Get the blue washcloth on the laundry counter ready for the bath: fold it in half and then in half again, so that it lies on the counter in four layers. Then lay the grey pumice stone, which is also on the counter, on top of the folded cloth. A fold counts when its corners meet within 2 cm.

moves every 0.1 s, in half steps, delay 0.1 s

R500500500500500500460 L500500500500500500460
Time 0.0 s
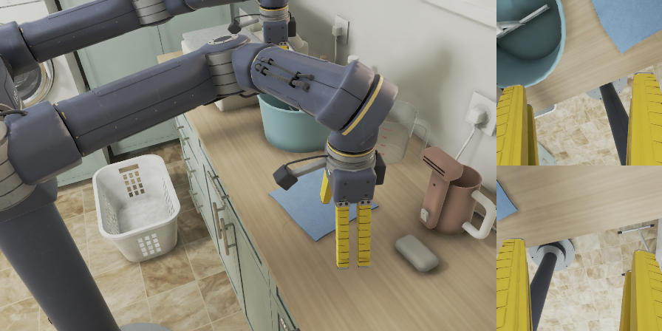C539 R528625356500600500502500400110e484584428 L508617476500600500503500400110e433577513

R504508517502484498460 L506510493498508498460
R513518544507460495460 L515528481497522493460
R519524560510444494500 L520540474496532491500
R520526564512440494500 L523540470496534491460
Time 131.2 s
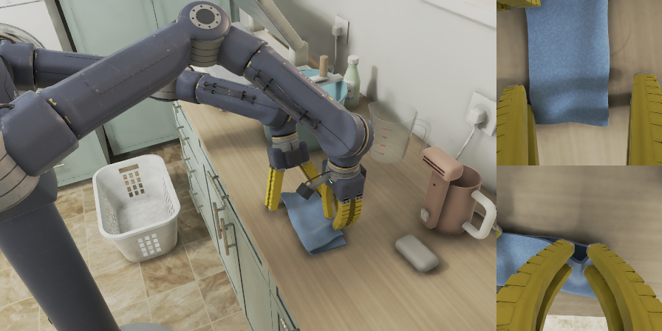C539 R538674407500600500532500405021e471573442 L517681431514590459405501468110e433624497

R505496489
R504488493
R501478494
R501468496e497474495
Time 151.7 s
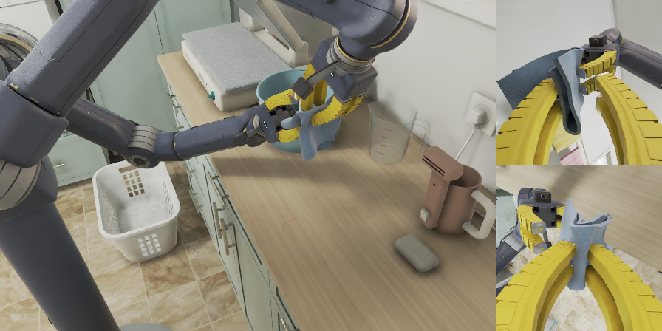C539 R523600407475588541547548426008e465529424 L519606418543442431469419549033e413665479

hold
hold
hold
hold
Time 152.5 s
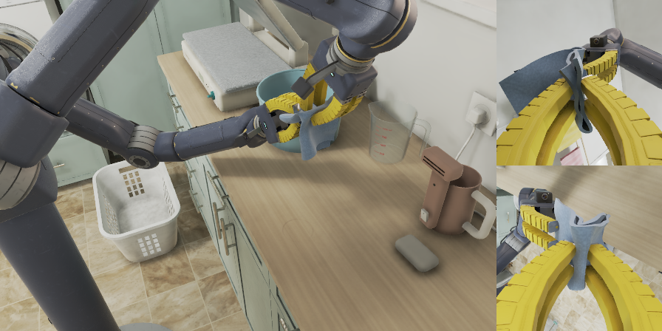C539 R523600407475588541547548426008e465529424 L519606418544442431469419549003e413665478

hold
hold
hold
hold
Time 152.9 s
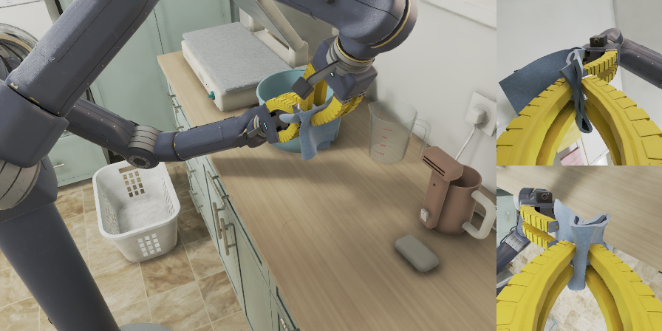C539 R523600407475588541547548426008e465529424 L519606418543442431469419549003e413665478

hold
hold
hold
hold
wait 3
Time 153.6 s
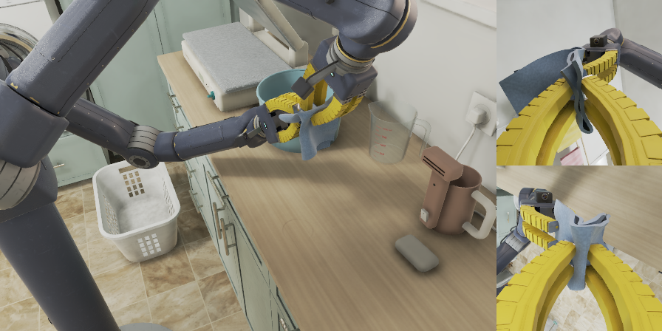C539 R523600407475588541547548426008e465529424 L519606418543442431469419549003e413665478

hold
hold
hold
hold
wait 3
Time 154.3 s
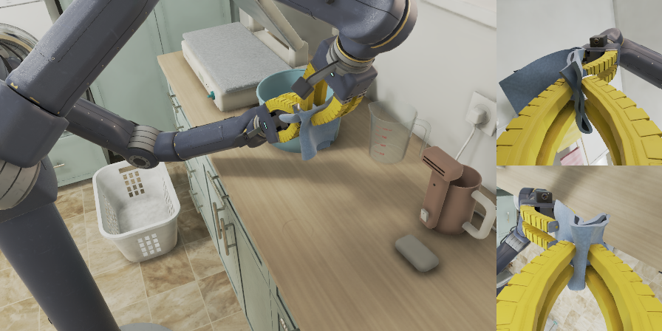C539 R523600407475588541547548426008e465529424 L519606418543442431469419549003e413665478

hold
hold
hold
hold
hold
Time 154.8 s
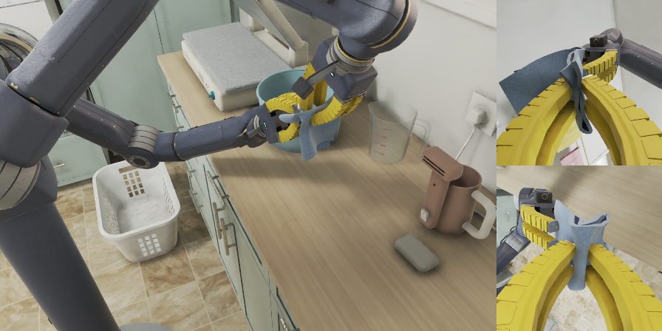C539 R523600407475588541547548426008e465529424 L519606418543442431469419549003e413665478

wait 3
L500502502
L497504503
L497504505
L497504505
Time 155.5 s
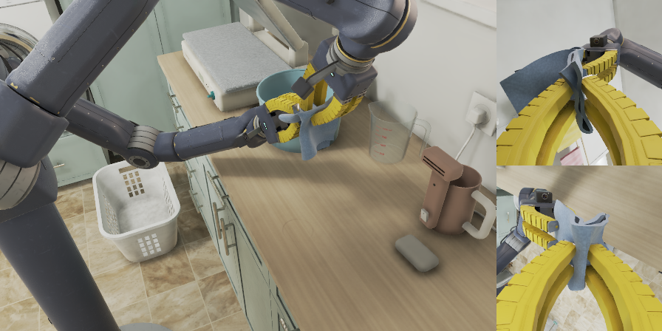C539 R523600407475588541547548426008e465529424 L519607418543442431469419549003e413665478

hold
hold
hold
hold
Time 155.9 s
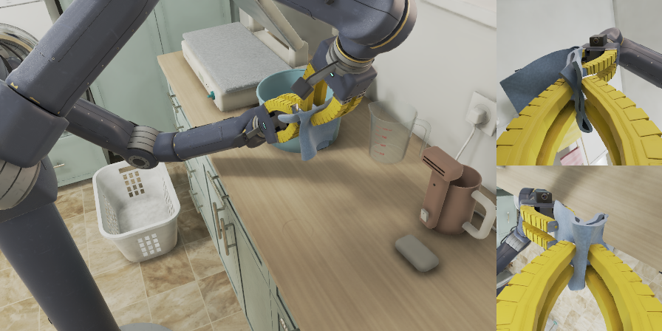C539 R523600407475588541547548426008e465529424 L519607418543442431469419549002e412665479

hold
hold
hold
hold
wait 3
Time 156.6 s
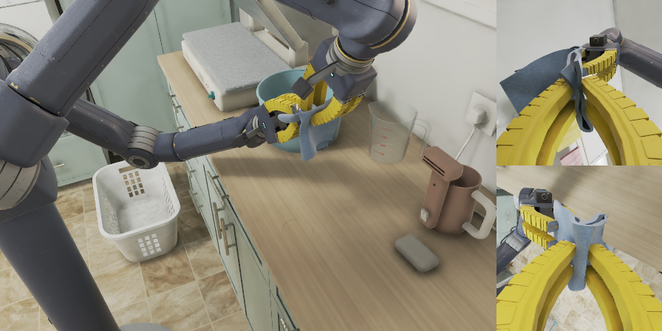C539 R523600407475588541547548426008e465529424 L519607418543442431469419549002e412665479

hold
hold
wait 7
R500498498500500500534 L502500500
L502498498
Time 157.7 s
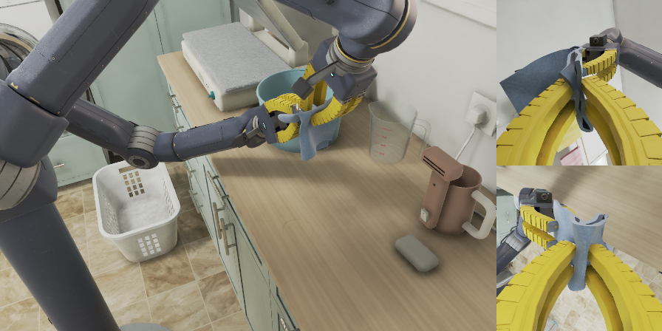C539 R523600407475588541547548426008e465529424 L519607418543442431469419549002e412665479

R501498496 L503496497
R503498497 L503496495
R503498497
R503498495 L500498498
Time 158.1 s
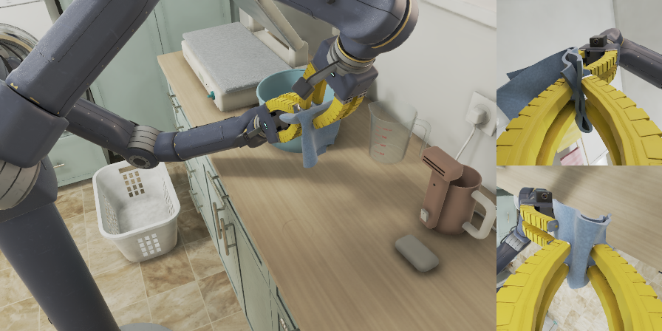C539 R524600406475588541547548426028e465529423 L519606417543442431469419549003e413665478

R510486484
R518476473
R522476466
R521484464 L498500502503500503500
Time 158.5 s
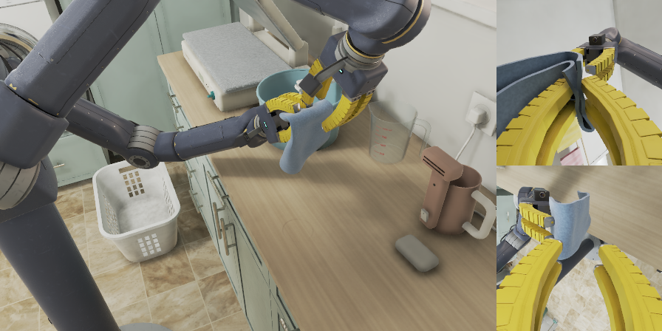C539 R526596402475588541547548426041e467528419 L519606417543442431469419549003e413665478

R520500455502500502500 L490504508520500513500
R521518452505500503500 L480510516536500523500
R523538446507500504500e542516442 L475512521541500526500
R522552439507500504500e546524441 L473514520543502526500
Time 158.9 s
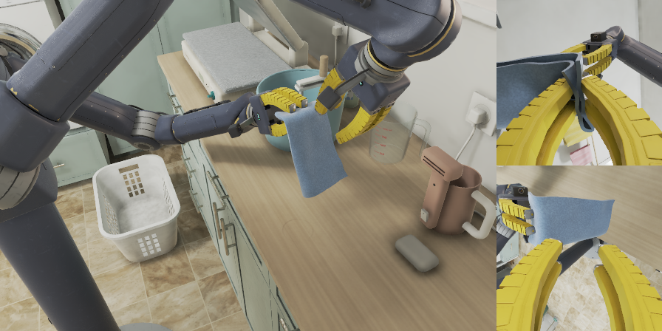C539 R530597393473587542546550427041e473528410 L517607419548456424476410537003e413661494

R520556439507500504500e546532443 L475512521543502526500e517350662
R520554447505500503500e541534448 L479512522539500525500e515332631
R517556453503500503500 L478512517539500525500e516316602
R514560456 L478512517539502525500e514310573
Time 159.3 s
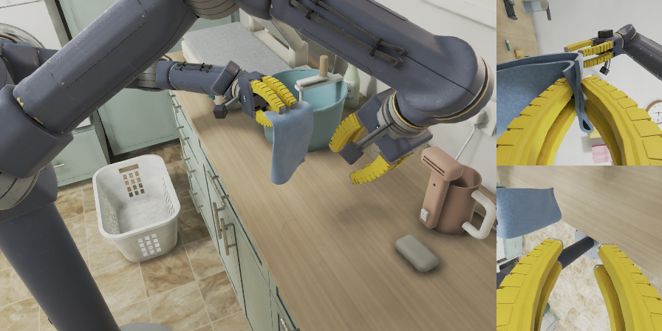C539 R536610379470583547545556430041e482534396 L511610423554494416497400505002e416632528

R513566460 L479512520542504522500e509328543
R515572462 L480514518545508516500e506364518
R515578462 L478516516549512511500e505390503
R513580460 L478518514550514505500e506412493
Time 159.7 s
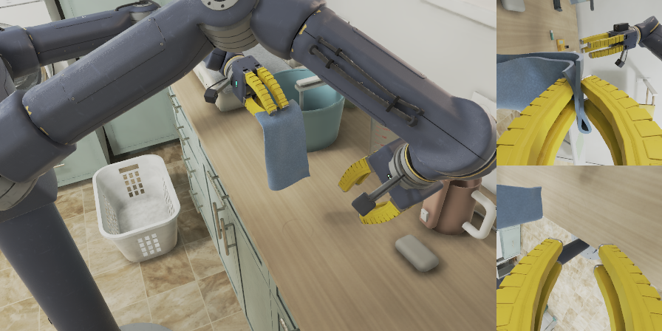C539 R539625371469582547544557430041e490544390 L506613427549528418510404473002e418597539

R509564467 L479516512551518503500e510420484
R505532485 L482518508551518503500
L482518508549518503500
R500498502 L480516508549518503500
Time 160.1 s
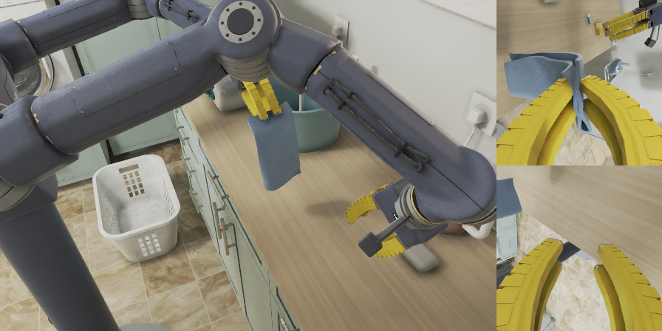C539 R540636365469583547544557430041e495554385 L502617430539558429506421439002e420579536

L482516508549518501500
L484514507551518501500
L484514507547522502500
L487512505537532500500
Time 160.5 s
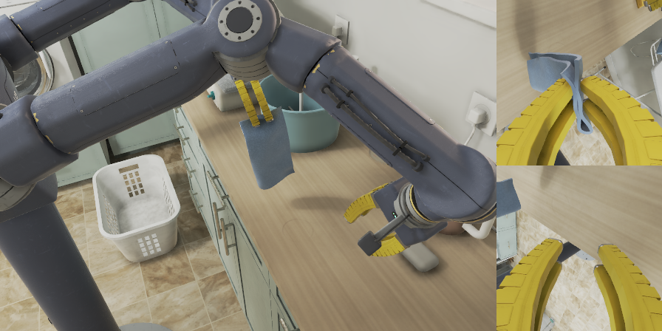C539 R540636365470583547544556430041e495554385 L498620432531578446498444417002e423564527

R500500500 L487512503529538498500
L487512501527542500500
L490510500525546499500
L491508502523548499500
